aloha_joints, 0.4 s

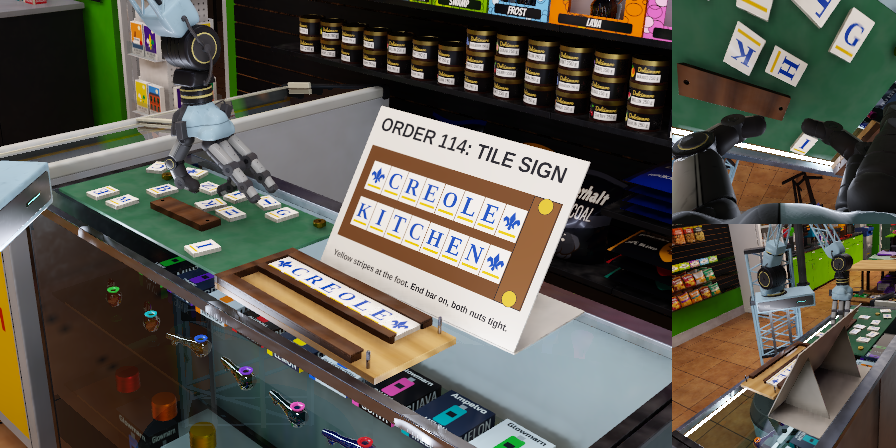R joints -42 19 0 128 -9 31 72, 448 312 79, 8 -4 -100, 92 -39 9, 43, tips 0 -34 157, 30 125 157, 0 32 160, -30 124 157. Torso joints 580. Camera 817 -1238 678, -7 92 -39, 100 8 1
[-0.727, 0.335, -0.003, 2.239, -0.156, 0.544, 1.263, 0.28, 0.000, -0.034, 0.157, 0.030, 0.125, 0.157, 0.000, 0.032, 0.160, -0.030, 0.124, 0.157, 0.580]

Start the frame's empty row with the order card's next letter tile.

[-0.929, 0.444, -0.083, 2.123, -0.066, 0.588, 1.755, 0.28, 0.000, -0.035, 0.157, 0.030, 0.125, 0.157, 0.000, 0.032, 0.160, -0.030, 0.125, 0.158, 0.580]
